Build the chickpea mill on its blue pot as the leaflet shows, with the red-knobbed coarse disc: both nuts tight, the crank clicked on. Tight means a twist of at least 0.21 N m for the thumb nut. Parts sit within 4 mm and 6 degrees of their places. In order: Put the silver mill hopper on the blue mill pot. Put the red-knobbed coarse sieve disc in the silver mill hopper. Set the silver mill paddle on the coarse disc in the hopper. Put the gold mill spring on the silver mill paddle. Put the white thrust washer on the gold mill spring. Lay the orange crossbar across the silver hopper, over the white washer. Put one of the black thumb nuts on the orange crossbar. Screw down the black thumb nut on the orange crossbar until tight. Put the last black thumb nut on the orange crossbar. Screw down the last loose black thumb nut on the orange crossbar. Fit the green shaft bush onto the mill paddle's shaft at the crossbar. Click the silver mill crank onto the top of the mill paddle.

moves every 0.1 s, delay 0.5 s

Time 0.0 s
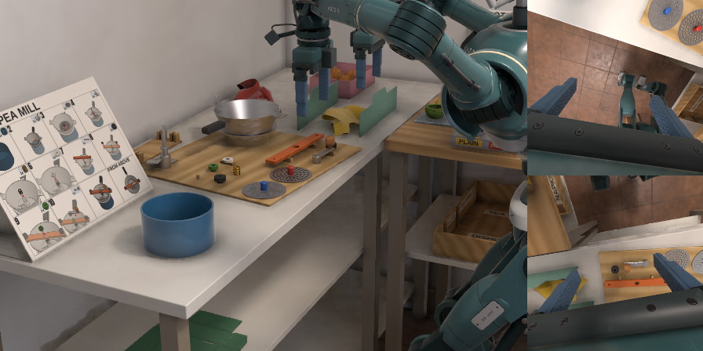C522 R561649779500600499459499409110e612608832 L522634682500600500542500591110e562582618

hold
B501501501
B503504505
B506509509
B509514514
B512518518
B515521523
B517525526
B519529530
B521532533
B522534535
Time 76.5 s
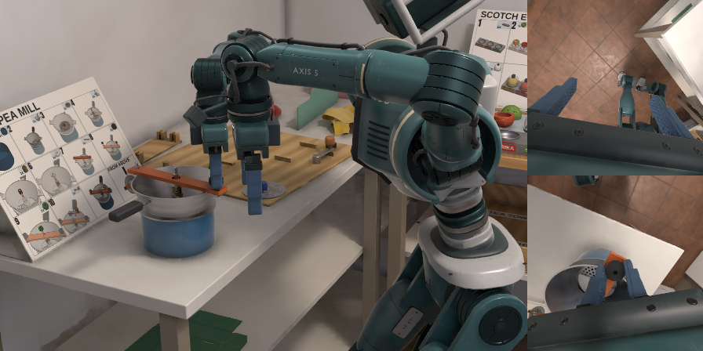C522 R473663649500600499501499400027e487615722 L493634566500600500491500600110e559583531

R500503501500558500500e502491500
R500502501500557500500
R500502501500557500500
R500502501500556500500
R500502502500557500500
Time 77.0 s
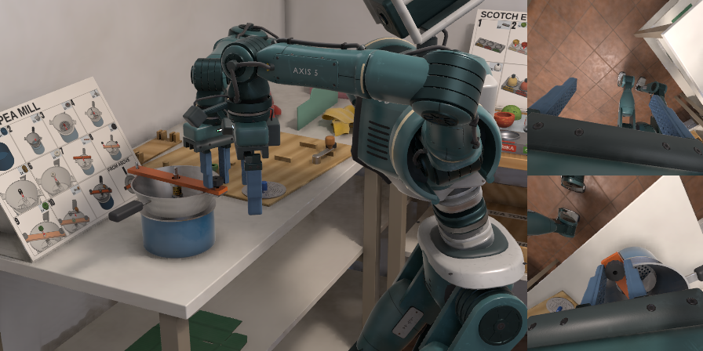C522 R473663648499600499414499448027e488612722 L492635566500600500491500600110e559582531

R500502502500558500500
R500502502500557499500e503490499
R500502502500557499500
R500502501500557500500
R500502501501557500500
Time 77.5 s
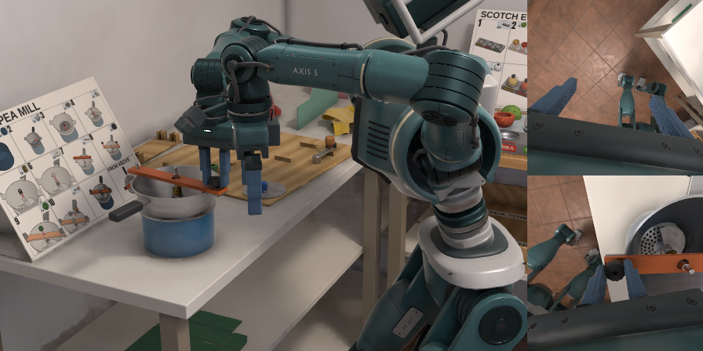C522 R473663648499600500413499548027e489608722 L493635566500600500491500600110e559582531

R500502501500557499500
R500502501500557500500
R500502500500558500500
R500502500500557500500e504487496
R500502500500554500514
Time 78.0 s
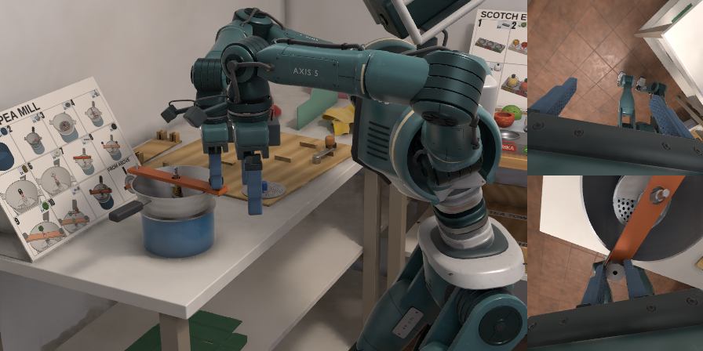C522 R473663649499600501498499600027e490603722 L493634566500600500491500600110e559583531

R500502500500534500506
R500502500500513500500
R500500500
hold
hold
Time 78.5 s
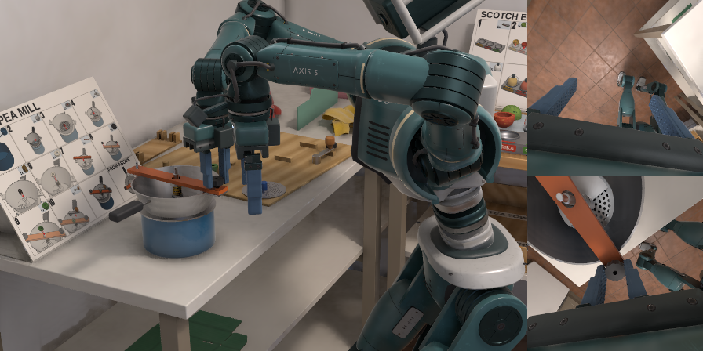C522 R473663649500600501586500551027e492598721 L493634566500600500491500600110e559583531

hold
hold
hold
hold
R500500500500477500500
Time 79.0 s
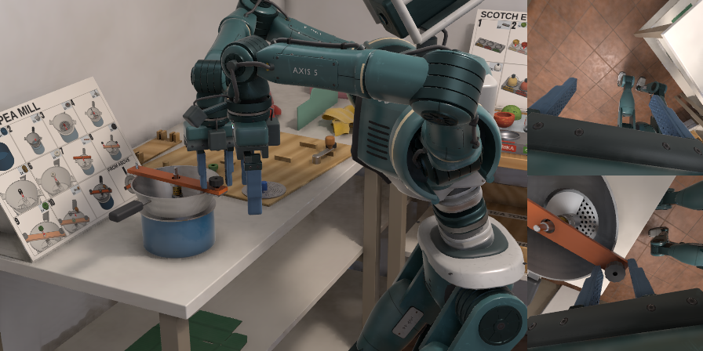C522 R473663649500600501597499523034e492596720 L492634566500600500491500600110e559582531

R500500500500453499500
R500500500500445499500
R500500500500444500500
R500500500500443501500
R500500500500444500500
R500500500500444500500e498507501
R500500500500444500500
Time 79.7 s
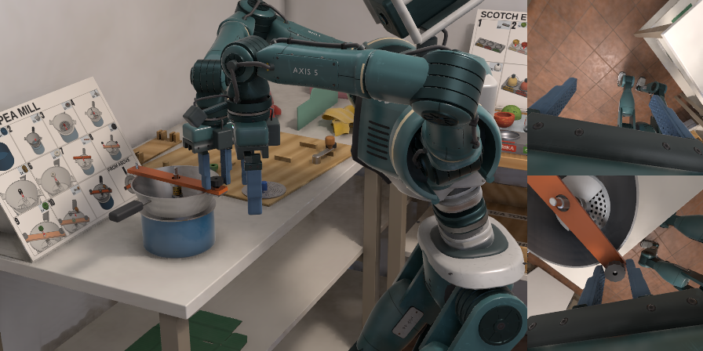C522 R473663649501600501578499562033e491598721 L492634566500600500491500600110e559582531

R500500500500444500500
R500500500500444500500
R500500500500445500500
R500500500500443500500
R500500500500443500500e499505501
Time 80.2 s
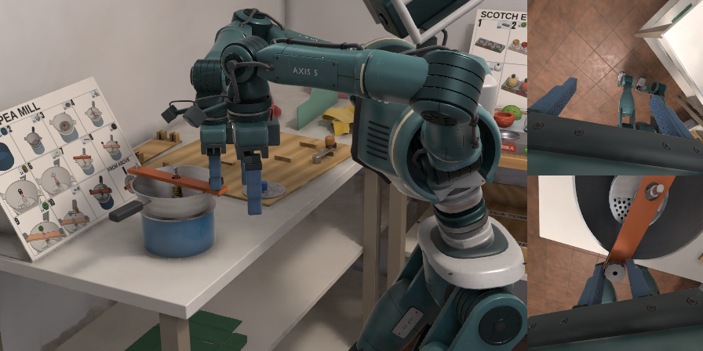C522 R473663649500600501485499599033e490604722 L492635566500600500491500600110e559583531

R500500501500444500500
R500500500500444500500
R500500500500444500500
R500500500500444500500
R500500500500444500500
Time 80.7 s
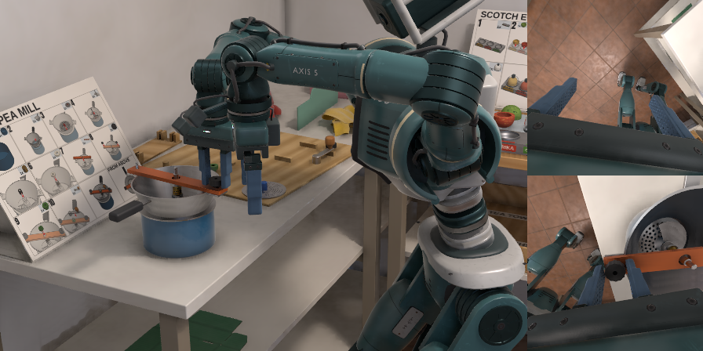C522 R473663648499600500407499536033e488609722 L492634566500600500491500600110e559583531

R500500500500444500500
R500500500500443500500e499503499
R500500500500443500500
R500500500500444500500
R500500500501443500500
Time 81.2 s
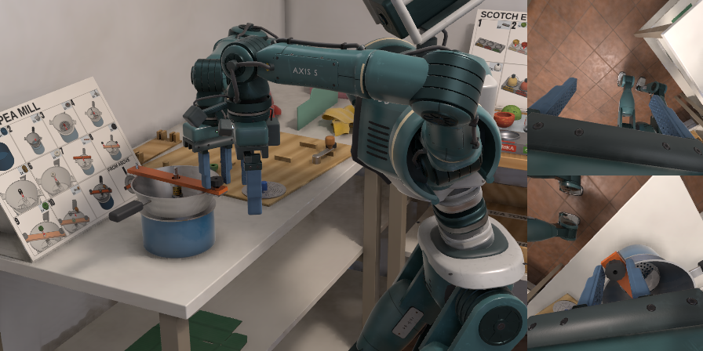C522 R473663649499600499421499438033e488612723 L492634566500600500491500600110e559583531

R500500499501445500500
R500500500500444500500
R500500500500448500500
R500500501500467500500
R500500500
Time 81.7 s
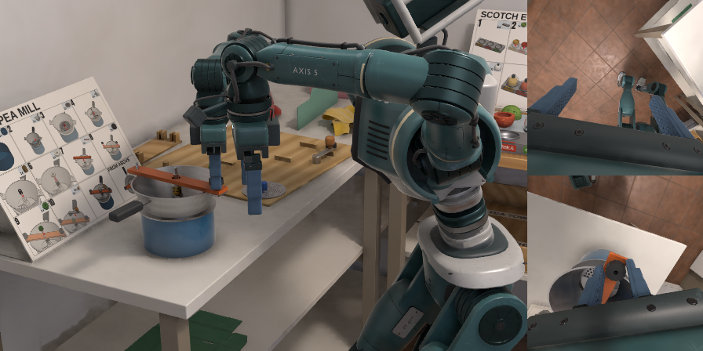C522 R473663649500600499515499401033e487615723 L492634566500600500491500600110e559582531

hold
R500500500500500500467
hold
hold
hold
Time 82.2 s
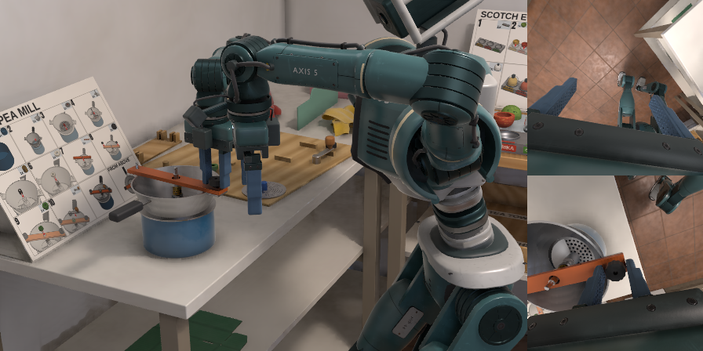C522 R473663649501600500582499443033e487618722 L492634566500600500491500600110e559582531

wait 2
R500500500500524500500e501493500
R500500500500547500500
R500500500500555500500
R499500500500556500500
R499500500500556500500
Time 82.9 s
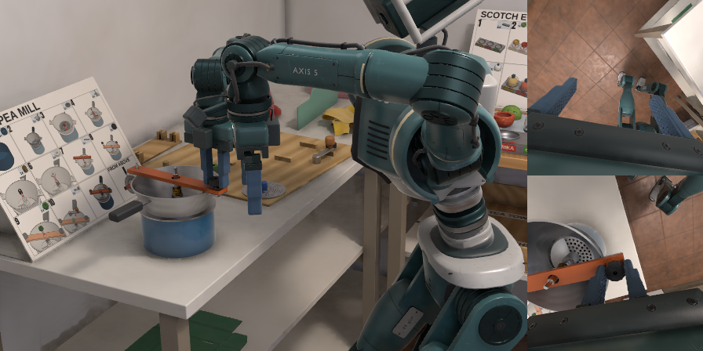C522 R473663649501600500582499443027e487618722 L492634566500600500491500600110e559582531

R500500500500557500500
R500500500500556500500
R500500500500556500500
R500500500500557500500e502491501
R500500500500557500500
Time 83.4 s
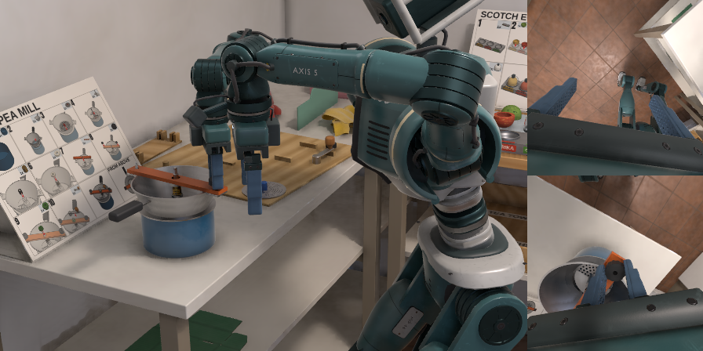C522 R473663649500600499511499401027e487615722 L493634566500600500491500600110e559582531

R500500500500556500500
R500500500500556500500
R500500500500556500500
R500500500500556500500
R500499501500557500500e502491499
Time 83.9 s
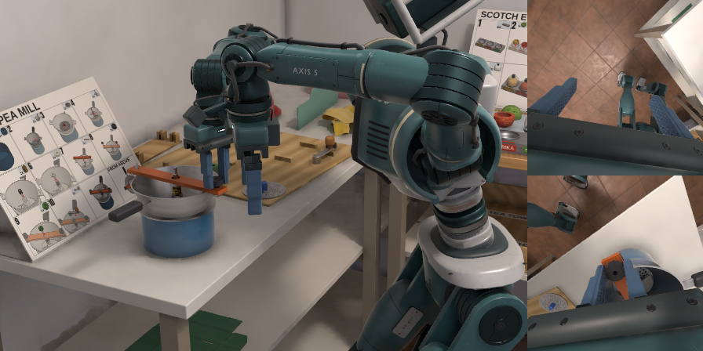C522 R473663648499600499419499441027e487612722 L492634566500600500491500600110e559582531

R500499501500556500500
R500500501500556500500
R500500500500556500500
R500500500500557500500e503489499
R500500500500556500500
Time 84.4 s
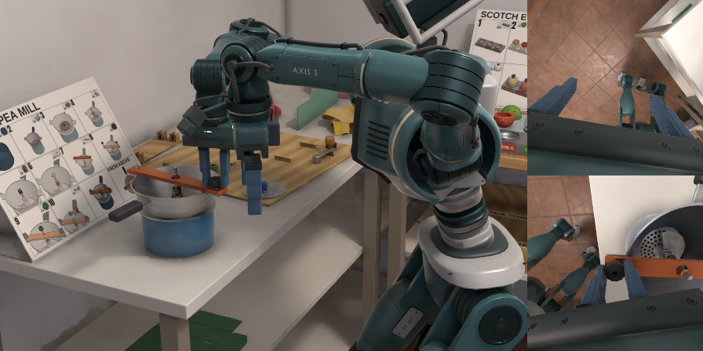C522 R473663648499600500408499540027e488609722 L492634566500600500491500600110e559582531

R500500500500556500500
R500500500500556500500
R500500500500557500500
R500500500500557500500
R500500500500556500500e505487497
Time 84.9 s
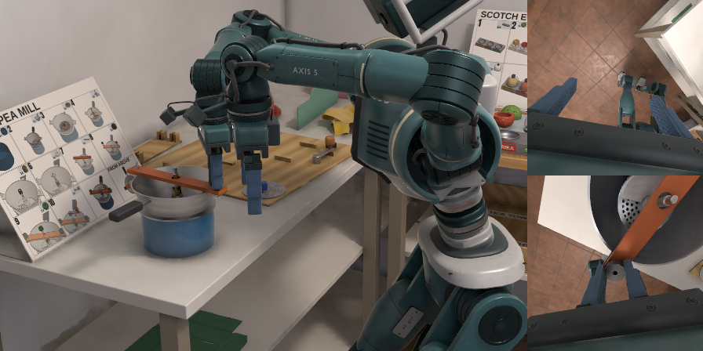C522 R473663649500600501489499599027e489605722 L492634566500600500491500600110e559582531

R500500500500553500515
R500500500500533500506
R500500500500512500500
hold
hold
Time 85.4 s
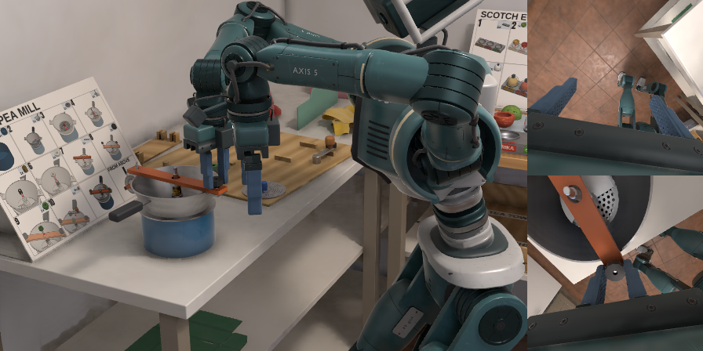C522 R473663649501600501581499559027e491600721 L492635566500600500491500600110e559582531

hold
R500500499500477500500
R500500499500453500500
R500500500500445500500
R500500501500443500500
R500500501500443500500
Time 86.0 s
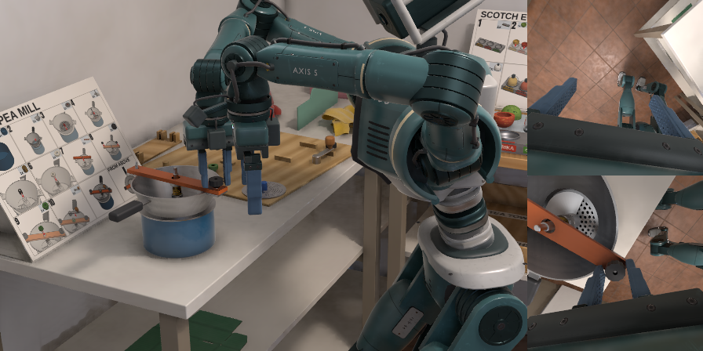C522 R473663649501600500597499523033e492596721 L492634566500600500491500600110e559583531

R500500500500444500500
R500500500500444500500
R500500500500444500500e498506501
R500500500500444500500
R500500500500444500500
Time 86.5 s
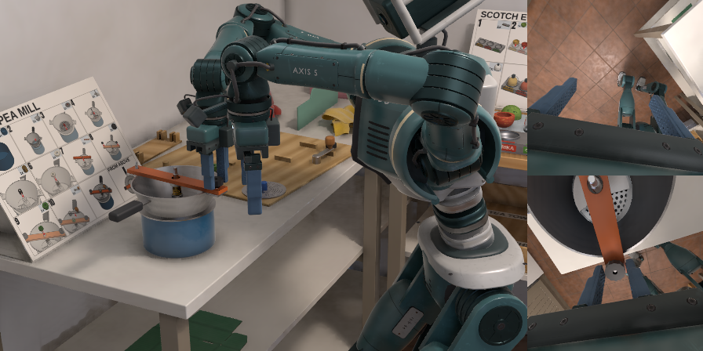C522 R473663649500600501546499589033e491601722 L492634566500600500491500600110e559583531

R500500500500443500500
R500500500500443500500
R500501499500444500500
R500500500500444500500e499505500
R500500500500444500500
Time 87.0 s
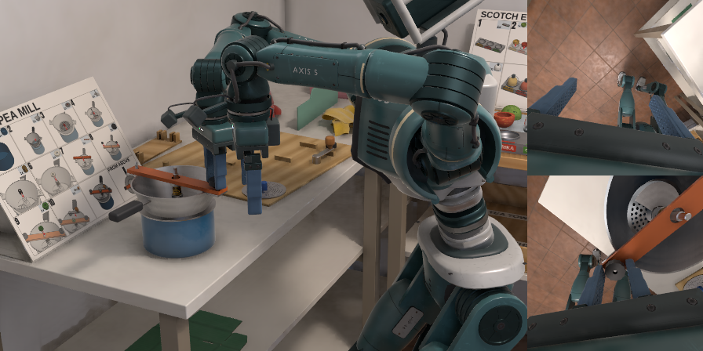C522 R473663649500600501447499585033e489606722 L492634566500600500491500600110e559582531

R500500500500444500500
R500500500500443500500
R500500500500444500500
R500500500500444500500
R500500500500444499500e499503499
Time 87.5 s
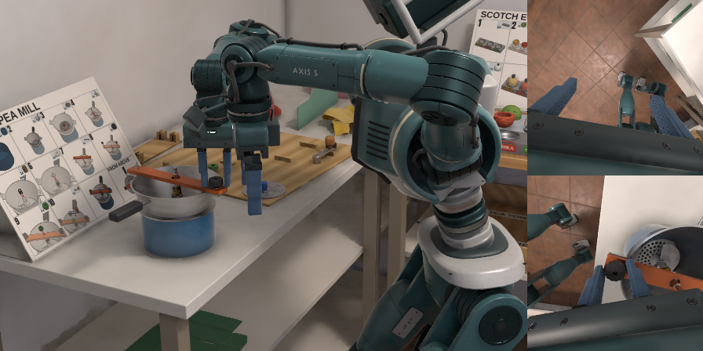C522 R473663648499600500400499496033e488610722 L492635566500600500491500600110e559583531

R499500500500443500500
R499500500500444500500
R500500500500444500500
R500500500500443500500
R501501500500443500500
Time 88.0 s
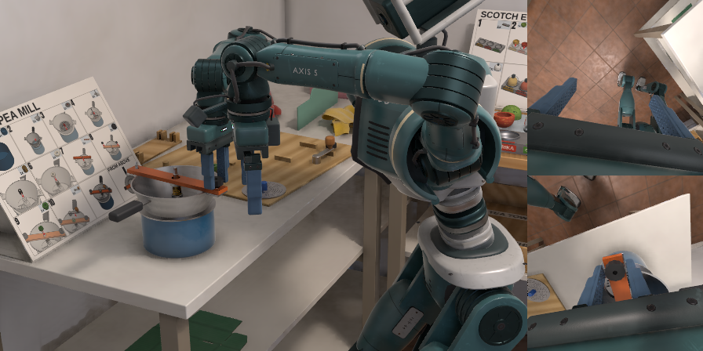C522 R473663649500600499454499411033e487614722 L492634566500600500491500600110e559583531

R500500500500447500500
R500500500501467500500
hold
R500500500500498500500
R500500500500500500467
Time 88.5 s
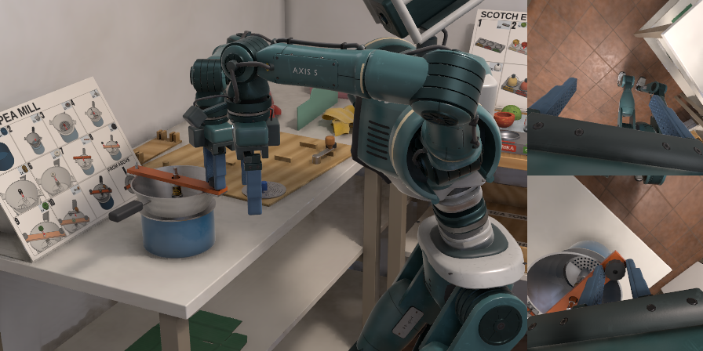C522 R473663649501600499554499416033e487617722 L492635566500600500491500600110e559582531

hold
hold
hold
hold
hold
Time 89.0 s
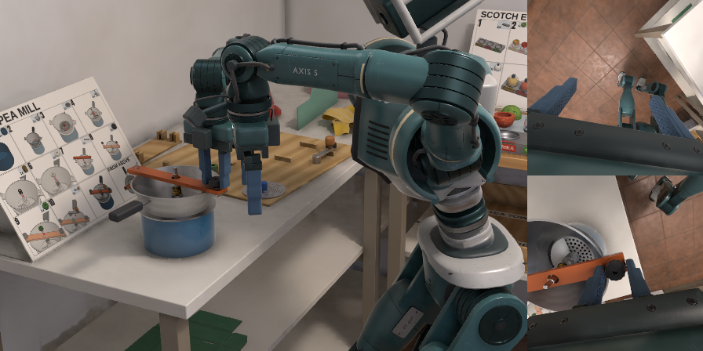C522 R473663649501600500582499443033e486618722 L492634566500600500491500600110e559582531

R500500500500523500500e501496502
R500500500500547500500
R500500500500556500500
R500500500500557501500
R500499501500557501500
R500499501500556500500e502491502
R500499501500557500500
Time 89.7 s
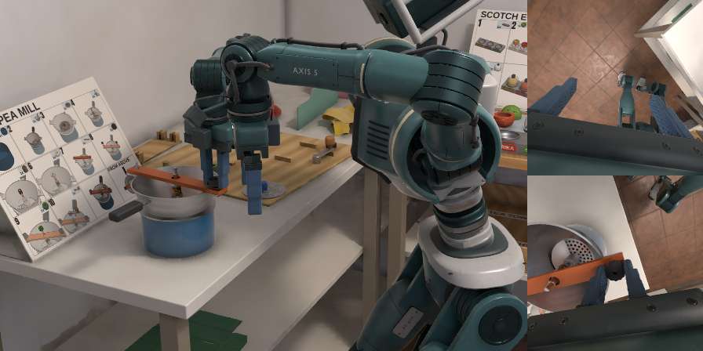C522 R473663649501600500574499433027e487617722 L492634566500600500491500600110e559582531

R500499501500556500500
R500499500500557500500
R500499500500555500500
R500500500500556500500
R500500500500556500500
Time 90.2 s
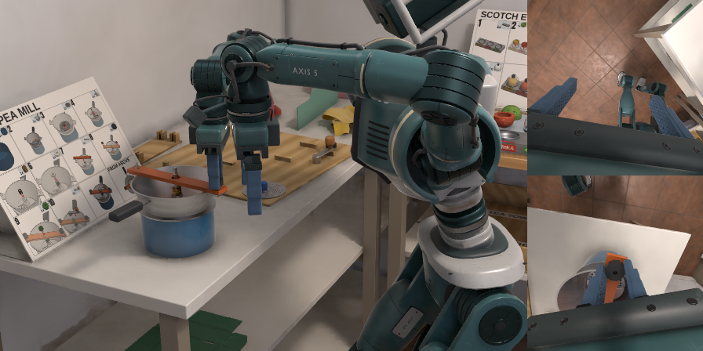C522 R473663649500600499479499402027e487614722 L492635566500600500491500600110e559582531

R500499501500557500500e502491500
R500499501500556500500
R500500501500556500500
R500500500501557500500
R501500500501557500500
